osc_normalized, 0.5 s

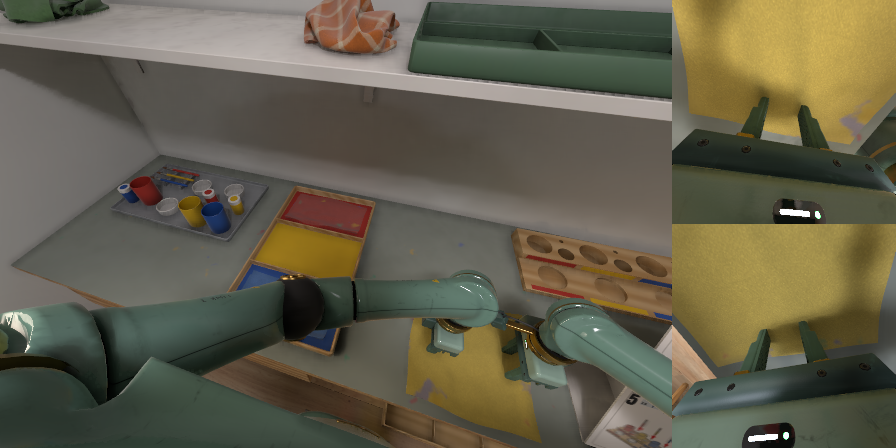R 362 -298 13, 0 0 -100, 100 0 0, 41. L 366 -135 13, 0 0 -100, -100 0 0, 42. Base. Head 17 49. Camera 126 23 615, 63 19 -75, 29 -96 0

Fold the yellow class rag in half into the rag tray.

[0.000, 0.000, 0.000, 0.000, -0.004, 0.001, 0.28, -0.001, -0.001, -0.002, 0.000, -0.001, 0.012, 0.27, 0.000, 0.000, 0.000, 0.000, 0.000]
